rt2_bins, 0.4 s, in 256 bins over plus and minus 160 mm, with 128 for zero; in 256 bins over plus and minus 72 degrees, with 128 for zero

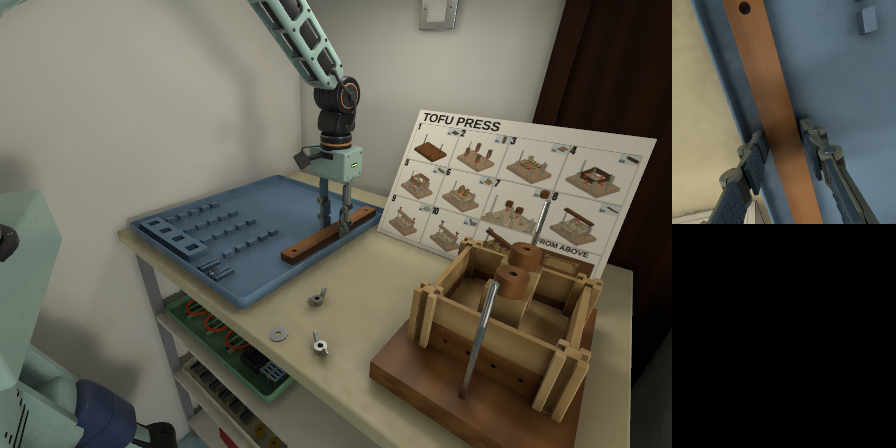R 565 197 30, 0 0 -100, -36 93 0, 40. Base. Camera 232 -384 382, 45 77 -46, 87 -49 2

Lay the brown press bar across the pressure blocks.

0 128 128 129 128 128 128 218 128 128 128
